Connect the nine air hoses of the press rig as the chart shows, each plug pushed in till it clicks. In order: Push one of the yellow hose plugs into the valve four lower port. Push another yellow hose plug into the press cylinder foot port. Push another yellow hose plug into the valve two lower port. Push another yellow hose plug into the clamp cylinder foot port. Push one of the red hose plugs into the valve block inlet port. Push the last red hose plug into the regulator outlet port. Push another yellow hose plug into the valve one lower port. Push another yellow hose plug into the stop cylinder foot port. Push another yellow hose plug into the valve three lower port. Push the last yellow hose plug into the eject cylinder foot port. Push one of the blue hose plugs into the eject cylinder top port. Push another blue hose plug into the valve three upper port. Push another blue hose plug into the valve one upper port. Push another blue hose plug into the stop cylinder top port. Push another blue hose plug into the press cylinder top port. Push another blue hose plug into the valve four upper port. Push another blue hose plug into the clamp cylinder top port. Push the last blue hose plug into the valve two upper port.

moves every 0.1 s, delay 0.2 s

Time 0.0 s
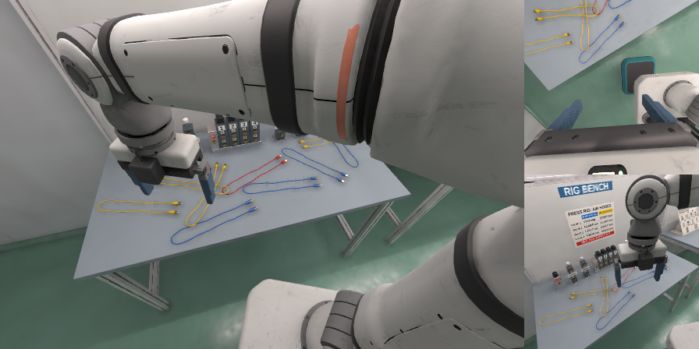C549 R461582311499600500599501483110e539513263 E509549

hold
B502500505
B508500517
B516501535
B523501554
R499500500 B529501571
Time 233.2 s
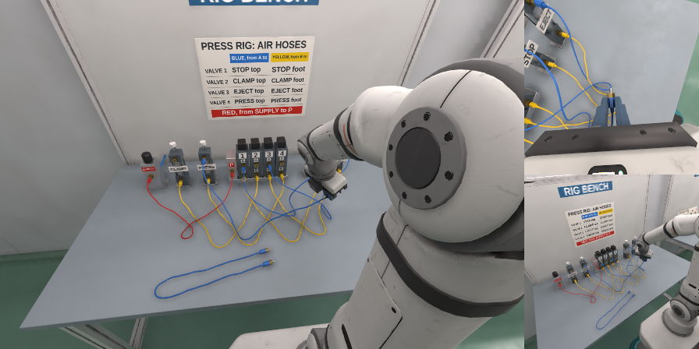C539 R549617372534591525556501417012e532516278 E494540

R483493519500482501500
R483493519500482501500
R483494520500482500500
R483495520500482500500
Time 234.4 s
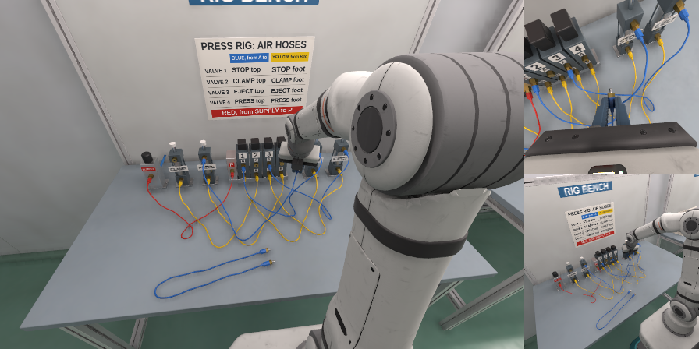C539 R528616399506591541599501484012e530519293 E494540

R486525530500484500500
R489530529500487500500
R493527526500492500500
R496519523500496500500
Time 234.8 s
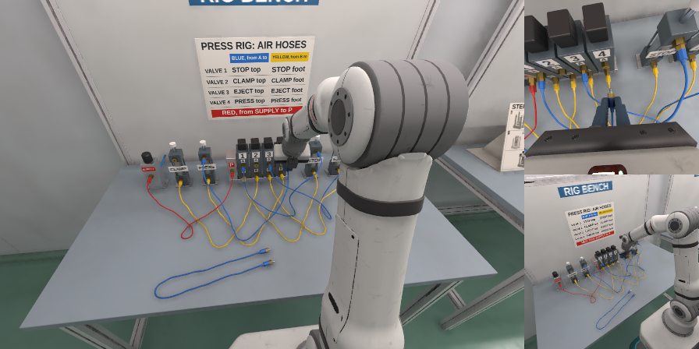C539 R521626412496591541600501507012e529524308 E494540

R498510517
R499505512
R500502506
hold
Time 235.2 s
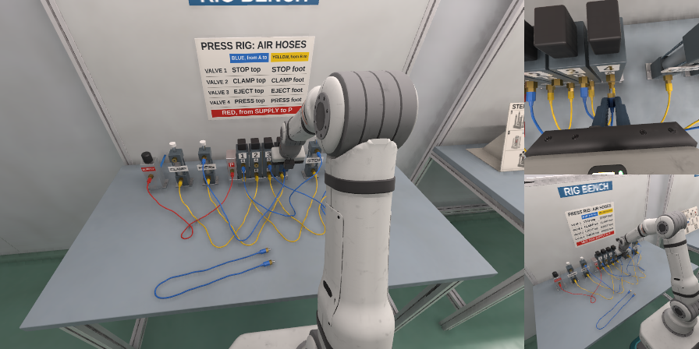C539 R520632420495591541599501510012e528528317 E494540

hold
hold
R500500500
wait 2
R500500501
R500500503
R500500504
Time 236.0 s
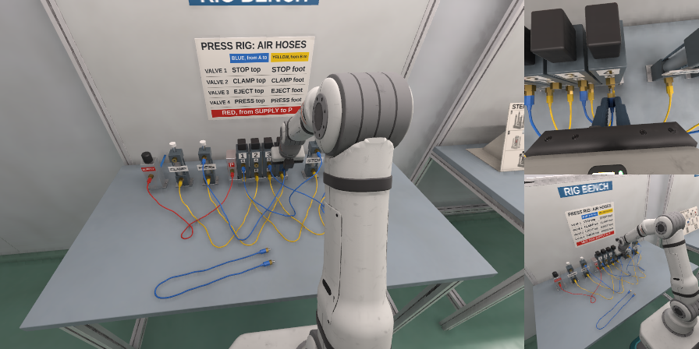C539 R520632421495591541599501510012e528528318 E494540

R499499503
R499499503
R499500504
R500501505
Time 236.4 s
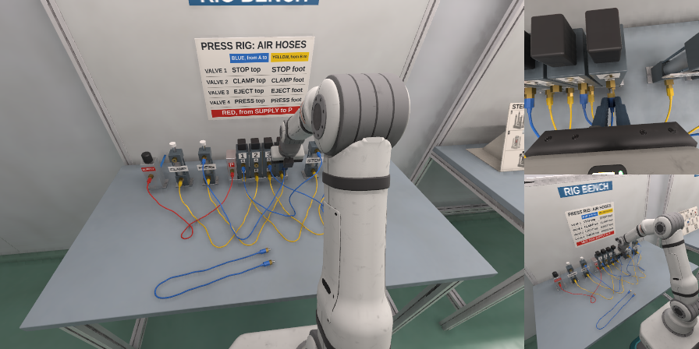C539 R520632422495591541599501510012e528529319 E494540

R499499505501500501500
R499499504
hold
hold
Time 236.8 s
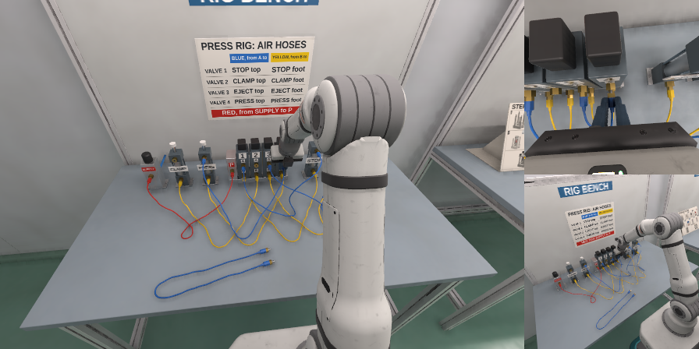C539 R520632423495591540599501510012e528530320 E494540

R499499505
R499499507
R499499508
R499500508
R499499507
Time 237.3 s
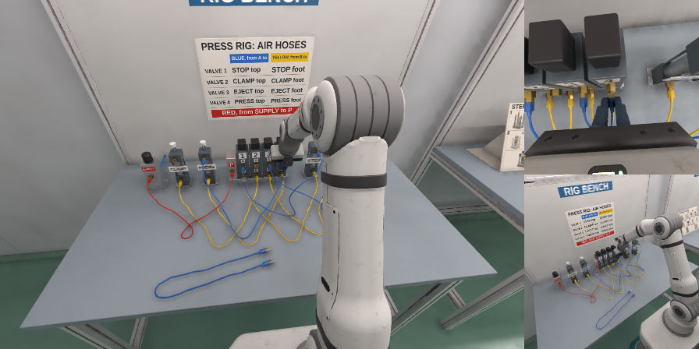C539 R520632424495591540599501510012e528530321 E494540

R499499506
hold
hold
hold
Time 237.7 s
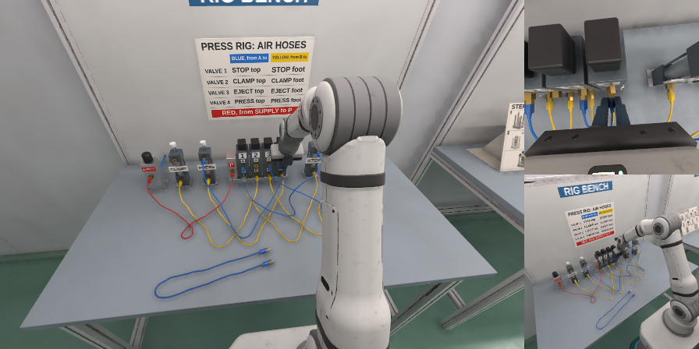C539 R520632425495592540599501510012e528531322 E494540

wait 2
R499500505502500500500
R498500503
R499500501
R499500500
R499500499
R499500498
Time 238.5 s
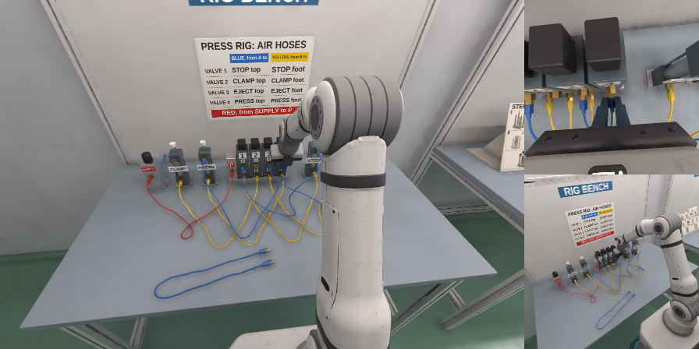C539 R520632424495591541600501510012e528530321 E494540

hold
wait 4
R499500499
R498500500499499500516
hold
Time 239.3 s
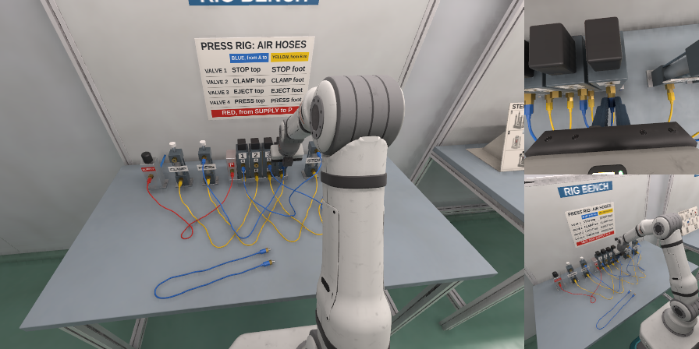C539 R520632424495591542600501510012e528530320 E494540

R499500500500500500500
hold
hold
hold
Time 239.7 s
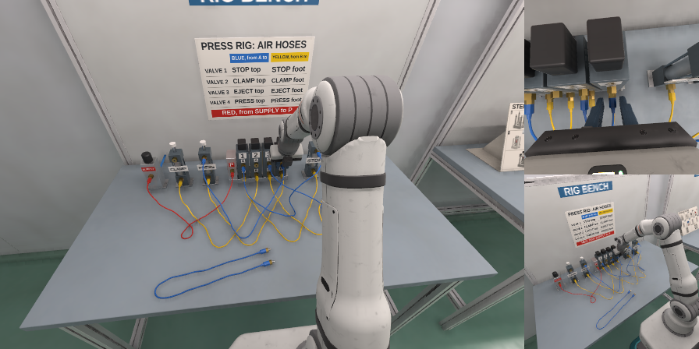C539 R520632424495591541600501510028e528530321 E494540

R501491496
R501481491
R502472479500503500500
R502470469500507500500
R499474466500511500500
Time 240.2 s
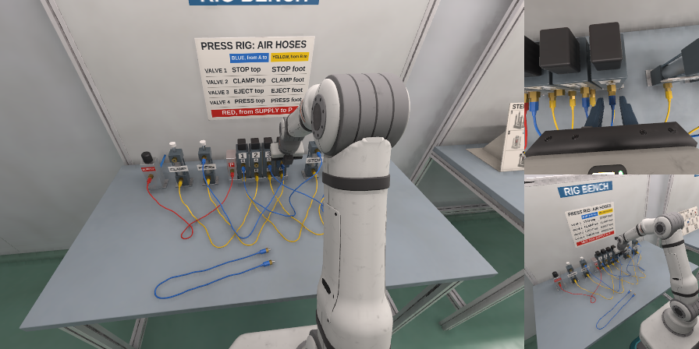C539 R520627421495591541600501509028e528526314 E494540

R495482469500515500500
R493490473500518500500
R493493473500518500500
R492496470500518500500
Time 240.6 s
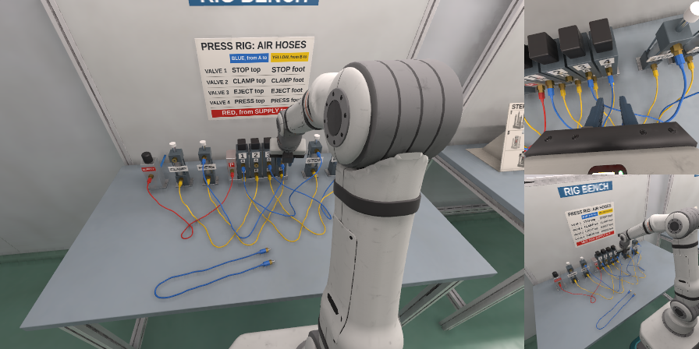C539 R519617408503591542600501491028e528521300 E494540

R491500466499518500500
R489504465500518500500
R488507465500518500500
R487509466499518500500
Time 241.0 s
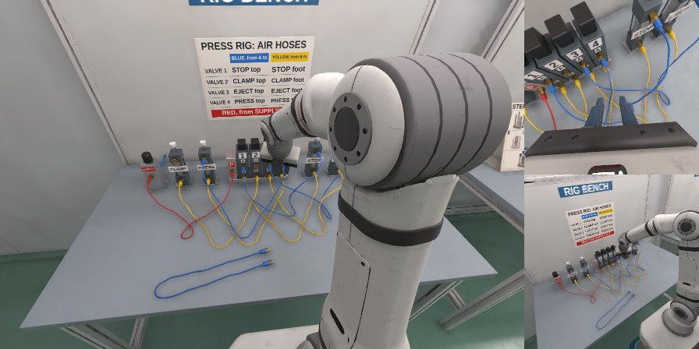C539 R515616394514591540593501464028e526518291 E494540

R487510467499517501500
R487512467500517501500
R487514465500518500500
R487516464499518500500
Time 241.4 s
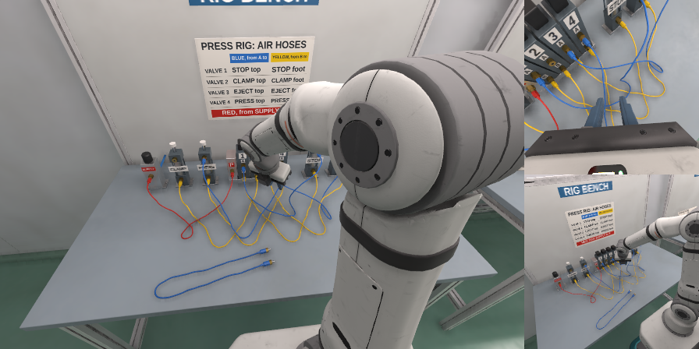C539 R510620379524591535581501442028e525518286 E494540

R488518465499518500500
R489521466500518500500
R489525467500518501500
R490531467499517501500
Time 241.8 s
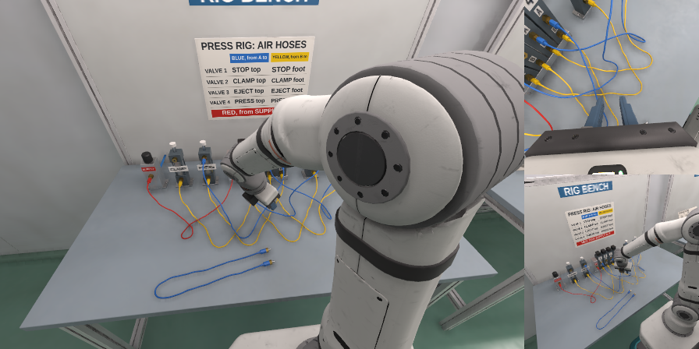C539 R504627364533590527562501422028e522518286 E494540

R492535469499516500500
R494533474500514500500
R496527479500511501500
R497518484499507501500
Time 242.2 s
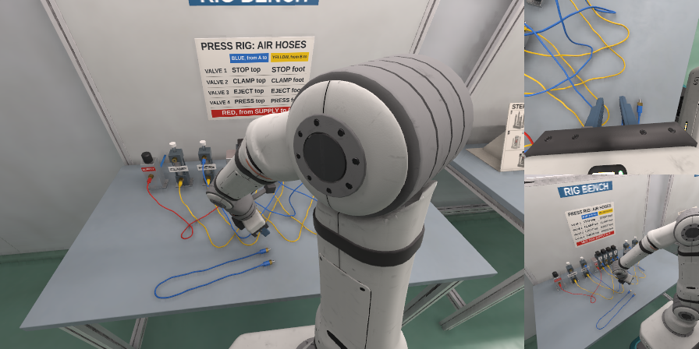C539 R500641350538590518541501409028e515520291 E494540

R497511490499504500500
R499505495500502500500
hold
hold
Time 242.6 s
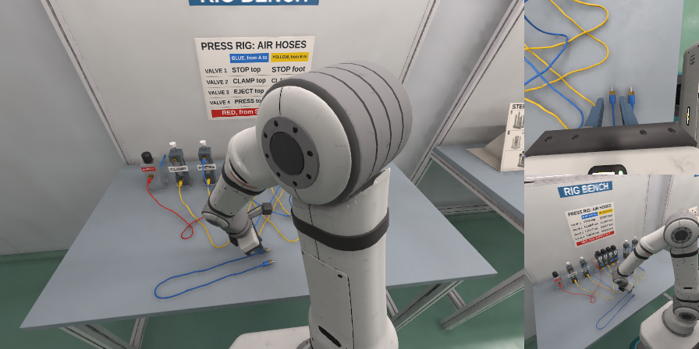C539 R498648344540591515533501405028e512521293 E494540

hold
hold
R500502500
R501505501
R502509502500501500500
